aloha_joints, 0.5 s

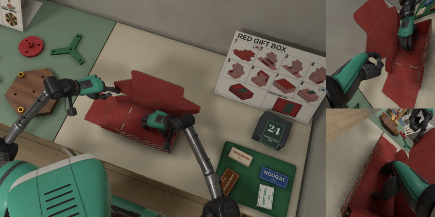R joints 57 41 -51 102 82 -71 -39, 487 -69 17, 1 1 -100, 11 99 1, 72, tips 15 2 124, 21 89 125, 4 88 125, -12 91 122, -28 91 108. L joints 35 43 -12 122 64 -76 -6, 510 160 128, 15 -15 -98, -71 67 -21, 0, tips 33 -78 94, 29 -110 121, 5 -40 64, -10 -37 58, -22 -37 54. Torso joints 181. Base. Camera 91 -219 1226, 38 12 -92, 34 -94 2
[0.610, 0.753, -0.215, 2.123, 1.110, -1.321, -0.100, 0.00, 0.033, -0.078, 0.094, 0.029, -0.110, 0.121, 0.005, -0.040, 0.064, -0.010, -0.037, 0.058, -0.022, -0.037, 0.054, 0.992, 0.711, -0.884, 1.777, 1.433, -1.247, -0.685, 0.75, 0.015, 0.002, 0.124, 0.021, 0.089, 0.125, 0.004, 0.088, 0.125, -0.012, 0.091, 0.122, -0.028, 0.091, 0.108, 0.181, 0.000, 0.000, 0.000]

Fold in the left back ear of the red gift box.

[0.741, 0.690, -0.290, 1.947, 1.095, -1.314, -0.166, 0.00, 0.033, -0.078, 0.094, 0.029, -0.110, 0.121, 0.005, -0.040, 0.064, -0.010, -0.037, 0.059, -0.022, -0.037, 0.055, 0.967, 0.713, -0.884, 1.759, 1.444, -1.224, -0.718, 0.74, 0.015, 0.005, 0.124, 0.021, 0.090, 0.125, 0.004, 0.090, 0.126, -0.012, 0.092, 0.122, -0.028, 0.092, 0.108, 0.180, 0.000, 0.000, 0.000]
